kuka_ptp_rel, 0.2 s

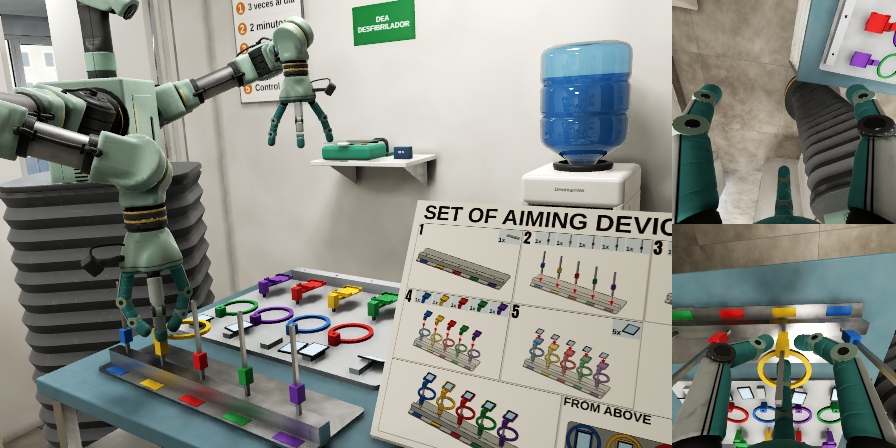R joints 62 108 -85 125 -121 81 69, 222 -533 88, 1 -4 -100, -29 95 -4, 28, tips 0 -22 147, 19 11 146, -19 11 147. L joints 111 23 -89 101 -109 116 -50, 448 64 307, 0 0 -100, 0 -100 0, 142, tips 0 82 147, 71 -41 147, -71 -41 147. Torso joints 424. Base. Camera 455 -1375 407, 4 98 -21, 100 -6 -6

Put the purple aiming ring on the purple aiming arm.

R: PTP_REL {A1 0.35, A2 1.00, A3 2.70, A4 0.57, A5 0.93, A6 3.02, A7 -1.90}
R: GRIP(28.7)
L: PTP_REL {A1 -0.04, A2 0.02, A3 0.00, A4 0.05, A5 -0.02, A6 -0.03, A7 0.04}
